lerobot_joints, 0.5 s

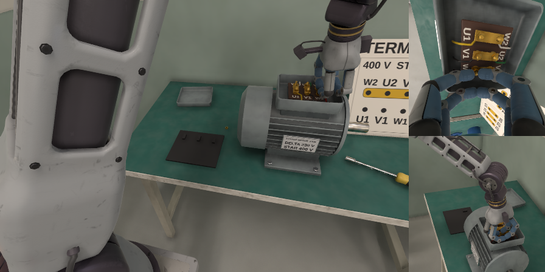R joints 38 25 94 3 48 -47, 809 -374 228, 21 -11 -97, 97 15 19, 4, tips 18 -11 130, 18 10 131, -18 6 129, -18 -6 130. Torso joints 305. Base. Camera 275 -215 535, 70 23 -68, 25 -96 -7
{"j1.pos": 37.8, "j2.pos": 24.6, "j3.pos": 93.7, "j4.pos": 2.9, "j5.pos": 48.2, "j6.pos": -47.3, "grip.pos": 4, "thumb_x.pos": 18.0, "thumb_y.pos": -10.6, "thumb_z.pos": 130.1, "index_x.pos": 18.4, "index_y.pos": 9.9, "index_z.pos": 131.4, "middle_x.pos": -18.4, "middle_y.pos": 5.8, "middle_z.pos": 129.5, "ring_x.pos": -18.4, "ring_y.pos": -6.5, "ring_z.pos": 129.5, "t1.pos": 305.2, "forward.pos": 0.0, "left.pos": 0.0, "turn_left.pos": 0.0}

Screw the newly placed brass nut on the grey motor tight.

{"j1.pos": 36.1, "j2.pos": 24.2, "j3.pos": 94.4, "j4.pos": -4.3, "j5.pos": 48.4, "j6.pos": -19.9, "grip.pos": 0, "thumb_x.pos": 18.1, "thumb_y.pos": -8.1, "thumb_z.pos": 128.9, "index_x.pos": 18.4, "index_y.pos": 1.8, "index_z.pos": 126.3, "middle_x.pos": -18.4, "middle_y.pos": 2.3, "middle_z.pos": 127.3, "ring_x.pos": -18.4, "ring_y.pos": -2.8, "ring_z.pos": 127.8, "t1.pos": 305.1, "forward.pos": 0.1, "left.pos": 0.0, "turn_left.pos": 0.0}
